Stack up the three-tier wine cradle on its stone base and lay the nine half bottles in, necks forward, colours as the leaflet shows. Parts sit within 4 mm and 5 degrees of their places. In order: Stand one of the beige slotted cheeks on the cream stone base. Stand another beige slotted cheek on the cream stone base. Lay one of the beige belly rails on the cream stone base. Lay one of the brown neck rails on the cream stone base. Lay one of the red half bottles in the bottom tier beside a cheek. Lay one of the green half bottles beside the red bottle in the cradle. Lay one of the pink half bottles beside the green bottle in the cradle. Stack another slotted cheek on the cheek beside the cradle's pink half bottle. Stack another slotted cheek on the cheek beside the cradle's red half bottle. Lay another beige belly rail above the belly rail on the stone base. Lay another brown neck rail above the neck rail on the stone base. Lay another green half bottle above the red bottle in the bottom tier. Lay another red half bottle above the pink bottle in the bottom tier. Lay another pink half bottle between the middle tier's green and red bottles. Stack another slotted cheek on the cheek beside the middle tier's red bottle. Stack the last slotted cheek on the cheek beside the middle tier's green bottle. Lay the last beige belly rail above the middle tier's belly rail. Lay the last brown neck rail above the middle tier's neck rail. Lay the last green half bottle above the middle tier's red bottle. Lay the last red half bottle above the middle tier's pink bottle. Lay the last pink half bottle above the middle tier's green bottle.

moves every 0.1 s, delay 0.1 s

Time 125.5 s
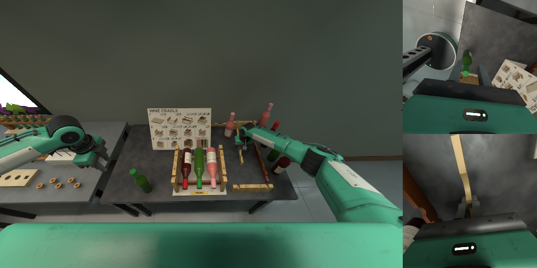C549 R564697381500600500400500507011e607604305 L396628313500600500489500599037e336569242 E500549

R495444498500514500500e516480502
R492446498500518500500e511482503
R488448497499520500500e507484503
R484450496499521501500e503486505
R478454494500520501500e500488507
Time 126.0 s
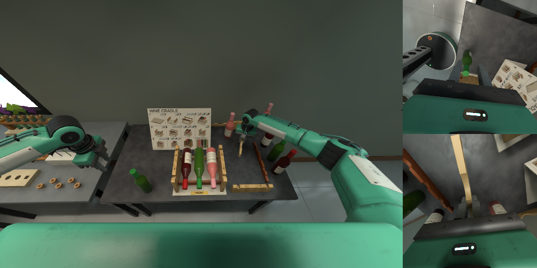C549 R560670380500600500407500536011e613595306 L396628313500600500489500599037e336569242 E500549

R473458492500520500500e496490508
R465466490500520500500e488495511
R458474490500520500500e481499513
R454484489500520500500e476503514
R452491487500520500500
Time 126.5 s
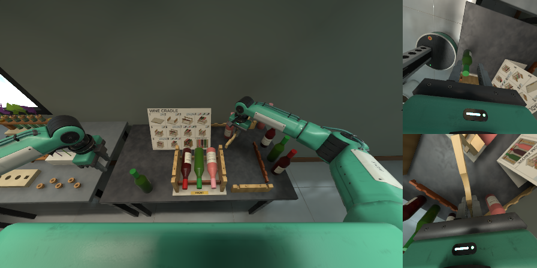C549 R542652376500600500425500567011e608593311 L396628313500600500489500599037e336569242 E500549

R452495486500521500500
R453497485500521501500
R454497484500520501500
R453497484500520500500e468508510
R452495484500520500500e465507510
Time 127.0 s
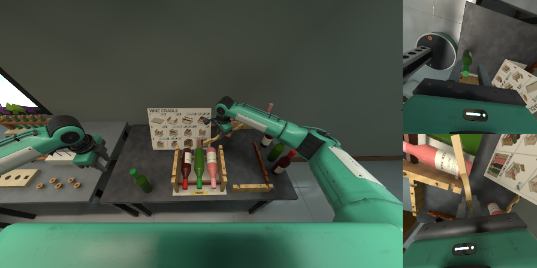C549 R518650369500600500455500589011e593598316 L396628313500600500489500599037e336569242 E500549

R451494484500520500500e463506509
R452495481500520501500e463508507
R454498479501520500500
R455505478501516500500
R459512481500512500500
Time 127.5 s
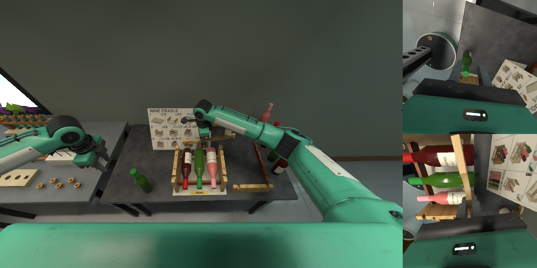C549 R492649360500600500489500599011e574603319 L397628313500600500489500599037e336569242 E500549

R474518487
R488519494500503501500
R499513498
hold
hold
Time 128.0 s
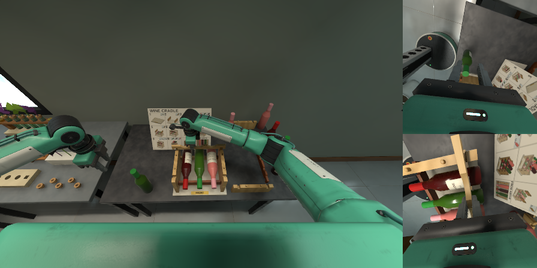C549 R483657355500600500498500600011e568607317 L397628313500600500489500599037e336569242 E500549

hold
R500504499
R501510500e497500500
R502512499
R502510499
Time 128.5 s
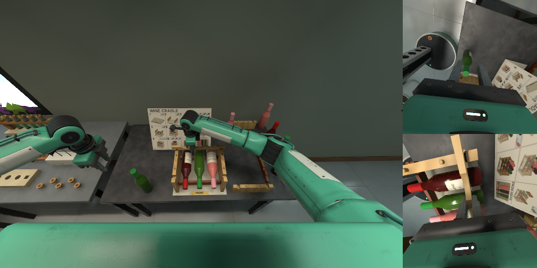C549 R483660356500600500498500600011e568608317 L397629313500600500489500599037e336569242 E500549

R502508499
R501507499
R500505499
R500503499
R501503499
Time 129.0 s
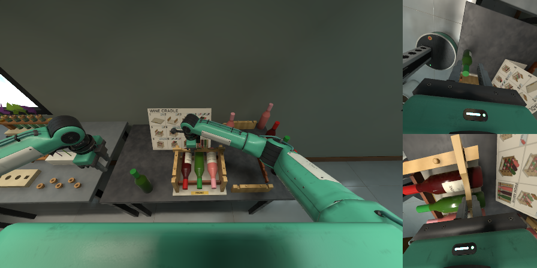C549 R483664356500600500498500600011e567609316 L397629313500600500489500599037e336569242 E500549

R501505499
R501506499
R502504499
R501502499
hold
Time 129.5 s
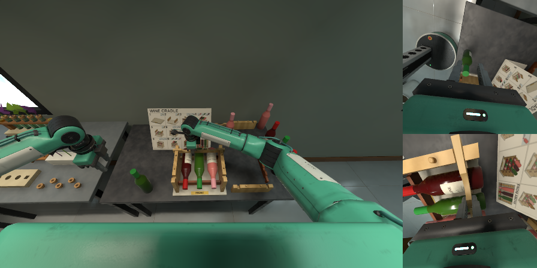C549 R483667356500600500498500600011e567611315 L397629313500600500489500599037e336569242 E500549

hold
R501500499500500500515
R501500499500500500512
hold
hold
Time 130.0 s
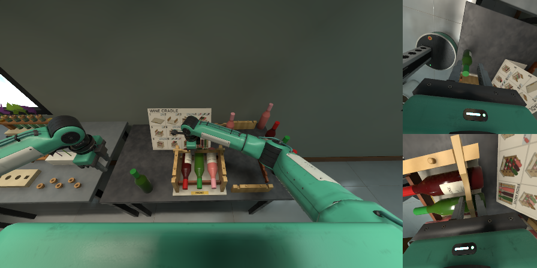C549 R483667356500600500498500600023e567611315 L397629313500600500489500599037e336569242 E500549

R501497499
R501487499
R503475499
R509462501500497500500e509483510
R518455503499492500511
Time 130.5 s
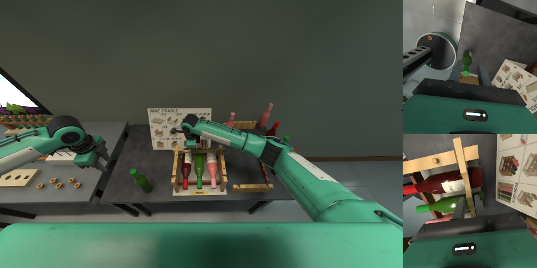C549 R484660356500600500497500600023e569607317 L397629313500600500489500599037e336569242 E500549

R530461506498487500500
R540472508498483500500
R547486510497481499500
R548495510497481499500e533486498
R548502509497481499500
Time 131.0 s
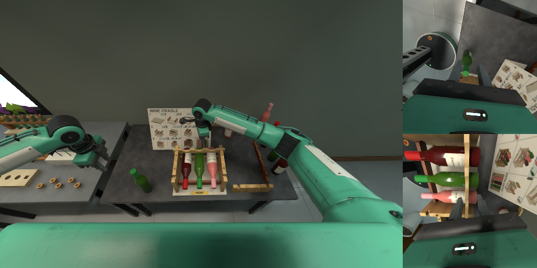C549 R501646360501600497470504595034e585598319 L397628313500600500489500599037e336569242 E500549

R548505508498480499500
R548508506498480499500
R548509504498480498500
R550510502498480498500
R551510501498481498500
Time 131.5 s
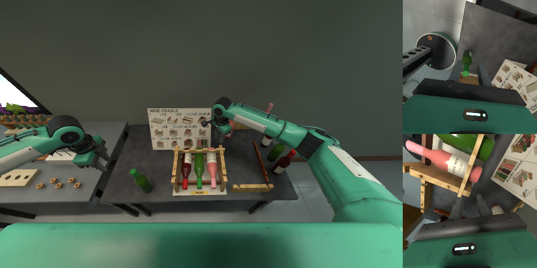C549 R526650364505600494439508579034e601595314 L397628313500600500489500599037e336569242 E500549

R550512500498481498500e528493487
R548514499498480498500e526491488
R548513498498480498500
R549512498499480498500
R549513496499480498500
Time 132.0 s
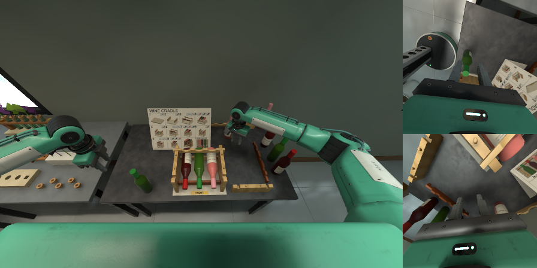C549 R551656364511599493416513552034e616592306 L396628313500600500489500599037e336569242 E500549

R548515494499481497500
R547518495499481497500
R545520496499480498500
R543524496500480498500e516497485
R542528495500481497500e514498486
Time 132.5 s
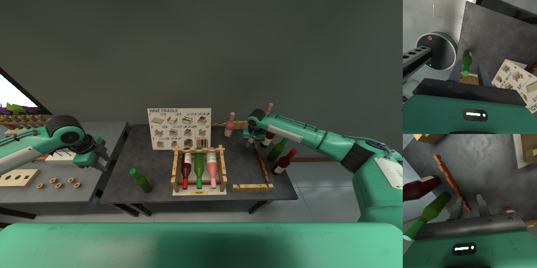C549 R575666363517599496403517519034e628590296 L396628313500600500489500599037e336569242 E500549

R539533495500484497500
R534536496500488498500
R523533498500493499500
R513526498
R505513499
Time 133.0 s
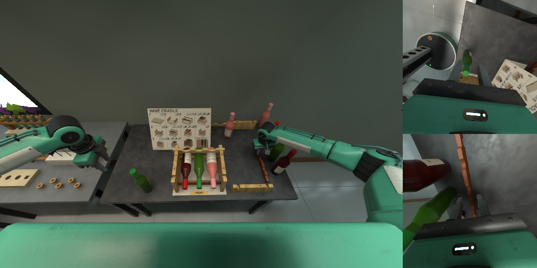C549 R591683362520598500402520497034e630594292 L396628313500600500489500599037e335569242 E500549

R501504499501500500500
hold
hold
R503512500
R505525501
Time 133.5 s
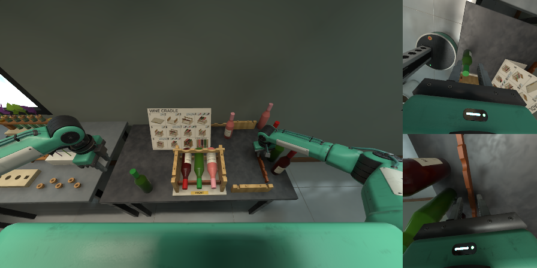C549 R592685362520598501402520498034e630595291 L396628313500600500489500599037e336569242 E500549

R507533500
R507532500e489512504
R506526499
R504518499
R502510498
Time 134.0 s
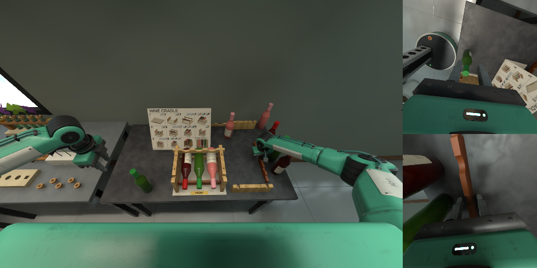C549 R595701362520598500402520498034e625601292 L396628313500600500489500599037e335569242 E500549

R501503499
hold
R501499499500500500466
hold
hold
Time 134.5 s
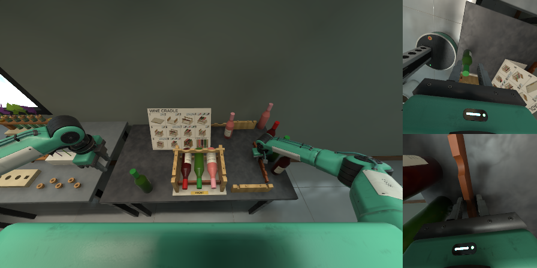C549 R595703362520598500402520497013e625601292 L396628313500600500489500599037e335569242 E500549

hold
hold
hold
R500487499
R500473499500499500500
R499457500500496501500
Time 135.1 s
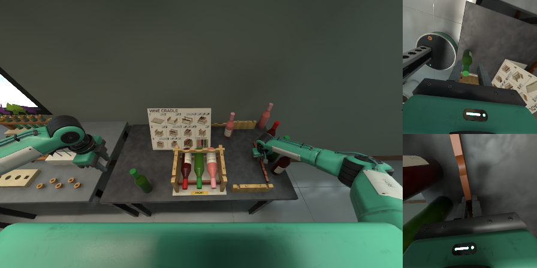C549 R595700362520598501402520497011e627599291 L396628313500600500489500599037e335569242 E500549

R497448499500492501500
R494442498500488502500e518472496
R490442496499484502500
R484444495499481502500
R477447493499480503500
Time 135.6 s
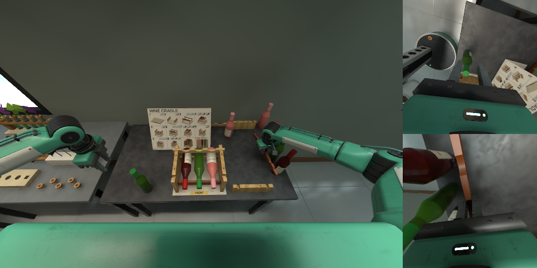C549 R592672361517598504404518478011e636586288 L396628313500600500489500599037e335569242 E500549

R469453490499480503500
R462460487498480502500
R455469483498479502500e494491512 L500499499
R451478480498480502500e491495514
R448487479498480502500e487500517
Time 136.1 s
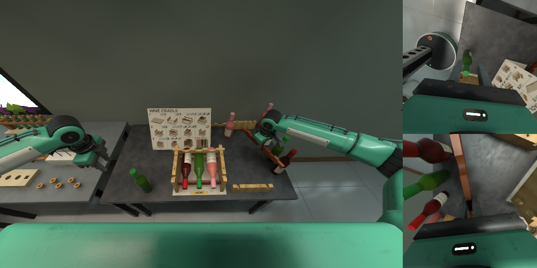C549 R574652355511599507418513444011e636580291 L396628313500600500489500599037e335569242 E500549

R447494478498480502500
R447497478498479502500
R448498478498480502500
R448498477498480502500
R449498476498480502500
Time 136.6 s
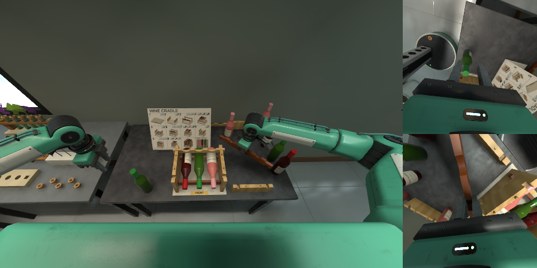C549 R546649344505600507443509418011e625584301 L396628313500600500489500599037e336569242 E500549

R449497474497480502500e470505524
R448496472497480502500
R448495472498480501500
R448497472497480501500
R449498472497480501500
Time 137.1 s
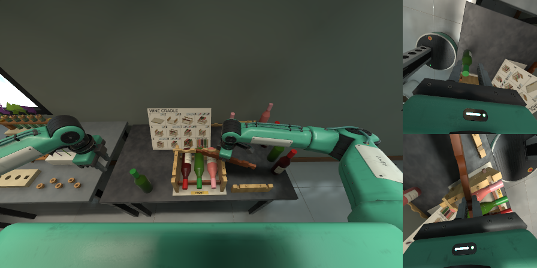C549 R519648330501600504476504403011e608588314 L396628313500600500489500599037e336569242 E500549

R451500472498482501500
R454505473499486500500
R459512476499490500500
R473518483e472510506
R488520491499498501500e487509500
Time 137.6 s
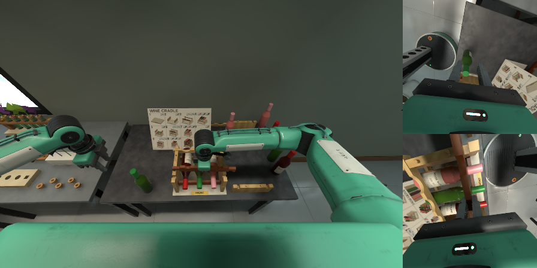C549 R495651317501600500502500400011e587594320 L397628313500600500489500599037e336569242 E500549

R498513497
hold
hold
hold
R501504500
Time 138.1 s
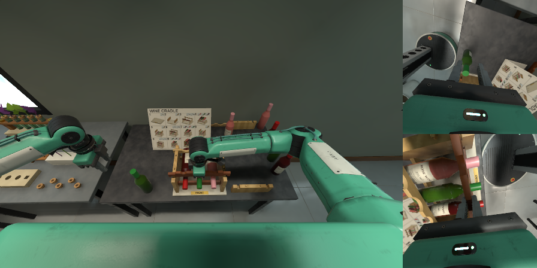C549 R493656316500600500502500400011e586595320 L397628313500600500489500599037e336569242 E500549

R501509500
R501512499
R501510498
R501509498
R501507499
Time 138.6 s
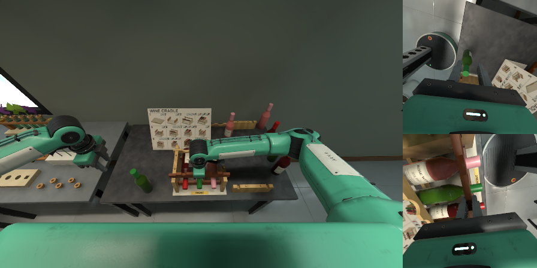C549 R494661316500600500502500400011e586598319 L397629313500600500489500599037e336569242 E500549

R501505499
R500503499
R500504499
R501505499
R502505499
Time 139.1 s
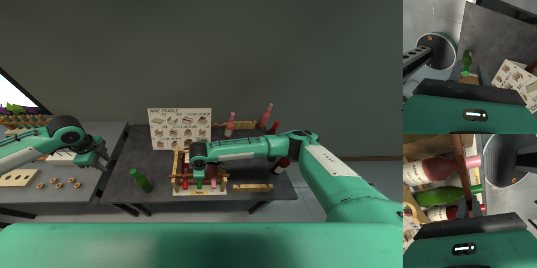C549 R493664316500600500502500400011e586599318 L397629313500600500489500599037e336569242 E500549

R501504499
R501503499
hold
hold
R501501499500500500514 L505501497500499500511
R501501499500500500511 L509504495500496500500
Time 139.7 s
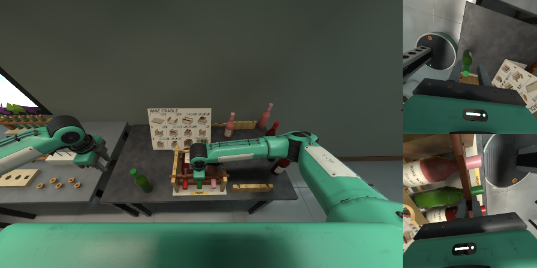C549 R493666316500600500502500400011e586600318 L397629313500600500489500599038e336570243 E500549

L515508493500492500500
L521510493500488500500
L526509497500485500500
R501498499 L529507503500484501500
R501489499 L529503507500484501500
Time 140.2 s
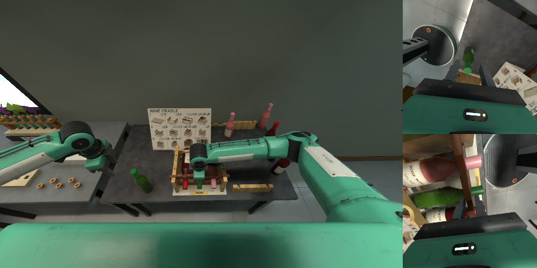C549 R494666316500600500502500400022e586600318 L406633311500600500470500595048e339580249 E500549

R503477499 L528500508500486500500
R512465498 L520502506500491500500
R523459497 L513506503500496500500
R537462496 L506505500
R548469497
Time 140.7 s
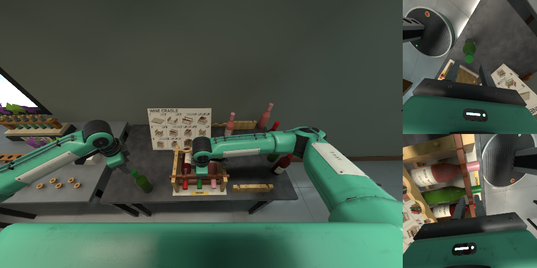C549 R500651315500600500502500400022e595592318 L416636315500600500454500589048e344591257 E500549

R556477499e554477482
R558483500
R558486500
R558486499
R557486498 L501499499
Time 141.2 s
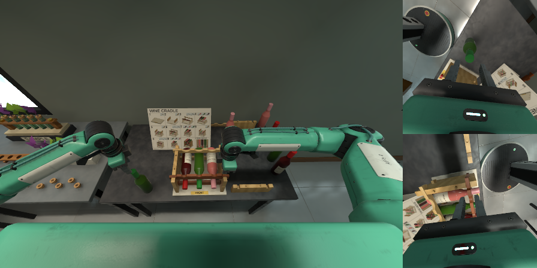C549 R528641316500600500502500400022e623581305 L416636314500600500454500589048e344590257 E500549

R557487498
R556487498
R556487497
R556487497e536477450
R556487498e531477449
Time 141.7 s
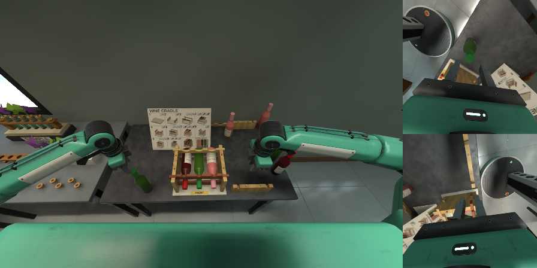C549 R557634315500600500502500400022e646570280 L416636315500600500454500589048e344591257 E500549

R555486499
R554487499
R554488498
R553490497
R543496498
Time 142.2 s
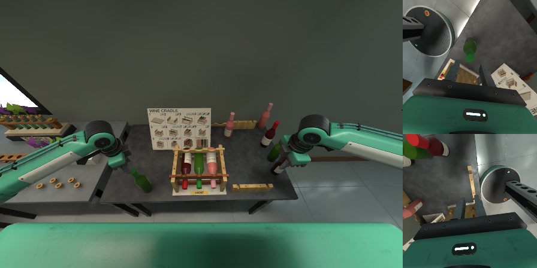C549 R585628315500600500502500400022e657561253 L416635315500600500454500589048e344591257 E500549

R528502499
R513503500
hold
hold
hold
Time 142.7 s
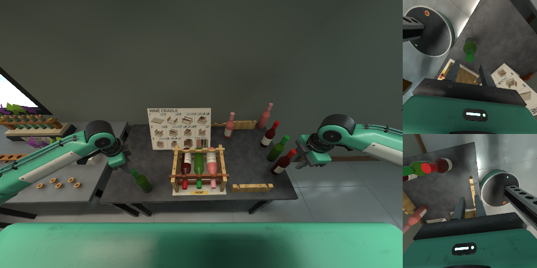C549 R595628315500600500502500400022e658560247 L416635315500600500454500589048e344591257 E500549

hold
hold
L499500499
R499500499 L498500499
hold
hold
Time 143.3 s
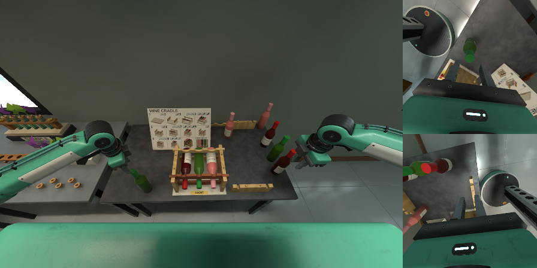C549 R595628315500600500502500400022e658560247 L416636315500600500454500589048e343590257 E500549

hold
L500512498
L500524498
R499499499 L500532498
L500531499
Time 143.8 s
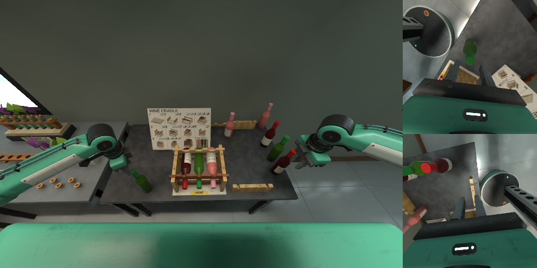C549 R595628315500600500502500400022e658560248 L416642315500600500454500589048e344593256 E500549

L500526499
L500518499
L500510499
L500504499
L500501499
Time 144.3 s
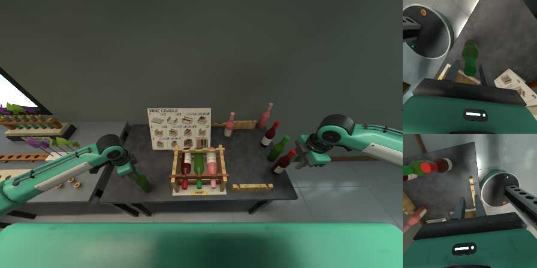C549 R595628315500600500502500400022e658560248 L416653315500600500454500589048e345596254 E500549

hold
hold
L500499499500500500460
L500499499500500500460
L500499499500500500460
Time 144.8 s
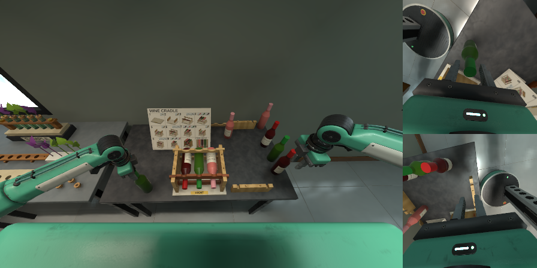C549 R595628315500600500502500400022e658560248 L416653315500600500454500589036e345596255 E500549

L499499499500500500474
hold
hold
L500499499
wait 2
L501489501501500500500
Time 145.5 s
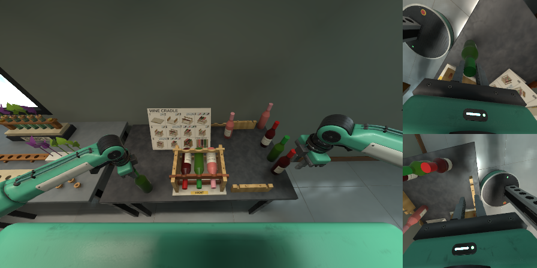C549 R595628315500600500502500400022e658560248 L416653315500600500454500589027e345596255 E500549

L502480506503500501500
L503478518508502503500
L503482528513504505500
L503488531515505507500
L503492530517505507500
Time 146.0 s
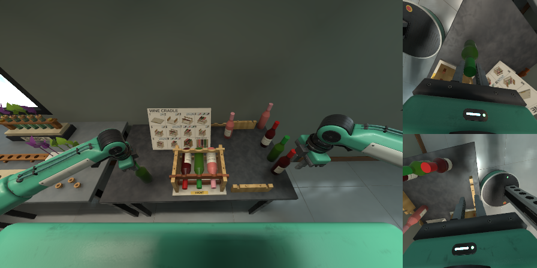C549 R595628315500600500502500400022e658560247 L417646325493598516459483590027e347597260 E500549

L506494528517505507500
L509493524517506507500
L515492519518506506500
L521492513519506506500
L524493505518505505500e512514507
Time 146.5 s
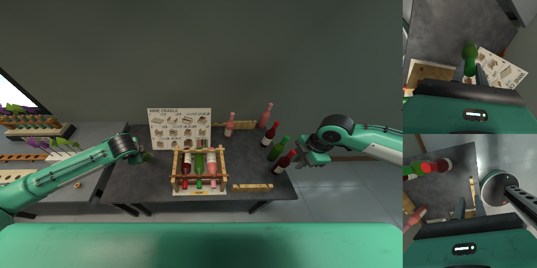C549 R595628315500600500502500400022e658560247 L423643337484586547472450582027e352603264 E500549

L525493499518505505500e511515505
L525493495519506505500e511516501
L525493493519506505500e512518499
L524492492519506504500e511517497
L523492490519506504500e510517496
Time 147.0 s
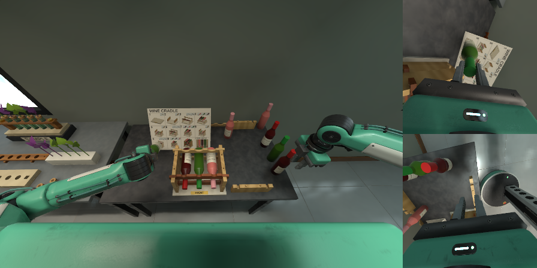C549 R595628315500600500502500400022e658560247 L435641336482565574485424563027e358612264 E500549

L523491489519506504500e511517495
L523491488520505504500e512517494
L523491487520505503500e511516493
L522492486521505503500e510516493
L522492485521506502500
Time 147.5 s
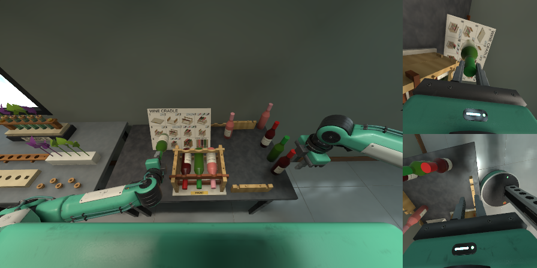C549 R595629315500600500502500400022e658560247 L447638330487535593495406535027e363621261 E500549

L522493485521506502500
L523493484521505502500
L525494482520505502500
L532498477517505501500
L537504473513504500500e529525497
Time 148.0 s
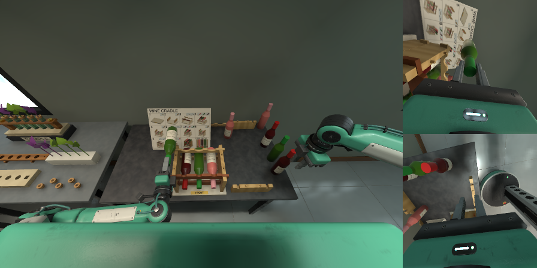C549 R595628315500600500502500400022e658560247 L461636322496503600500400503027e371630257 E500549

L536515473508502500500e533526497
L531524477e531523495
L519527486e520515494
L507522494e510507496
L499512498e503502499
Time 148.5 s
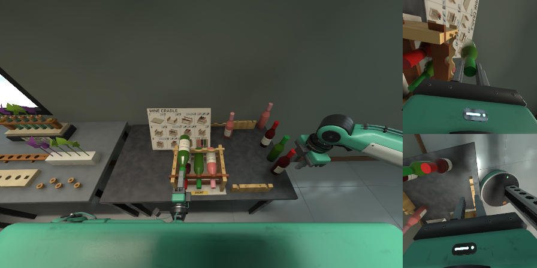C549 R595628315500600500502500400022e657560248 L474648313498499600500400499027e383639254 E500549

hold
hold
hold
L499496499505500500500
hold
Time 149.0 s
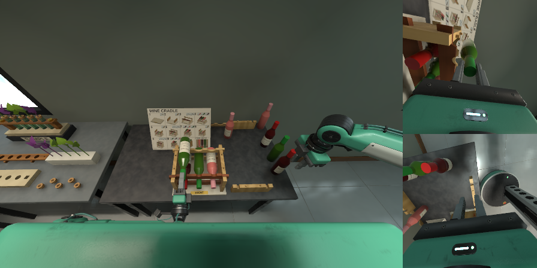C549 R595628315500600500502500400022e657560248 L474649313498498600500400498027e383639254 E500549

L499500499505500500500
L499505499505500500500
L499509499
L498511499
L499510499
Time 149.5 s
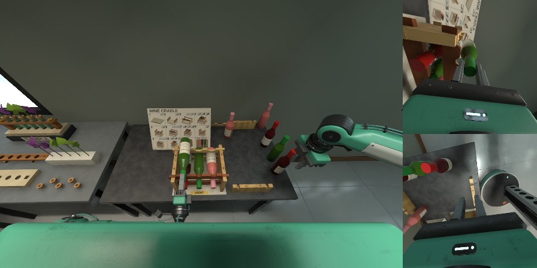C549 R595628315500600500502500400022e657560248 L474653313498496600500400496027e383640253 E500549

L499509499
L500505499503500500500
L500502499502500500500
L500500499
L499499499502500500500
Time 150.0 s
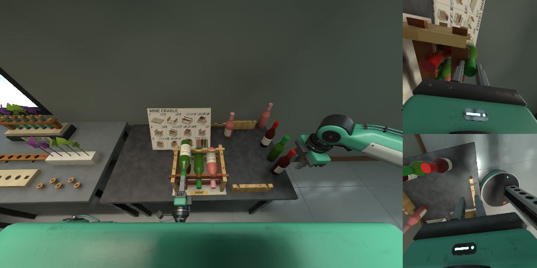C549 R595628315500600500502500400022e657560248 L474657313498497600500400497027e384641253 E500549

hold
hold
hold
R503498504501500500526 L499499499499500499514
R507499512 L499499499499500499511
